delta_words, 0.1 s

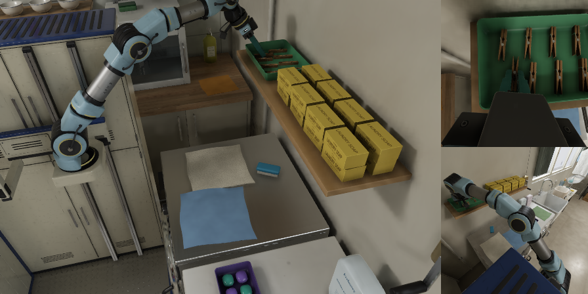R 141 553 1222, 56 83 4, 6 1 -100, 11. Camera 1023, -2 64 77, 100 4 0

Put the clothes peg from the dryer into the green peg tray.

R left 1 away 1 tipaway 0 close 11
